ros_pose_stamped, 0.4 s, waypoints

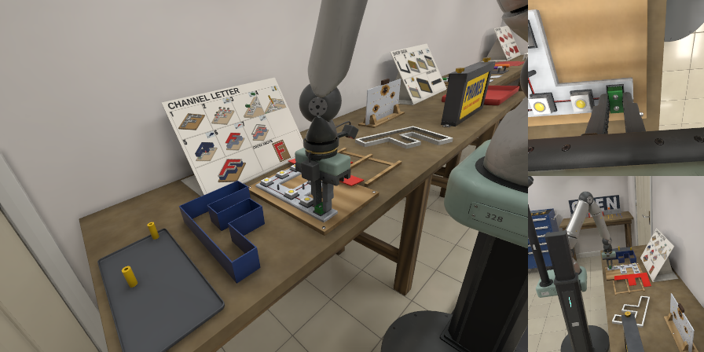R 232 -294 821, 0 0 -100, 0 100 0, 17. Camera 608 34 1148, -51 -73 -44, -78 62 -12
pose: {position: {x: 0.2316, y: -0.2940, z: 0.8210}, orientation: {x: 0.001, y: -1.000, z: 0.002, w: 0.000}}
gripper: {position: 0.0170}

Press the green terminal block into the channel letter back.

pose: {position: {x: 0.2318, y: -0.2950, z: 0.8210}, orientation: {x: 0.001, y: -1.000, z: 0.003, w: 0.000}}
gripper: {position: 0.0357}
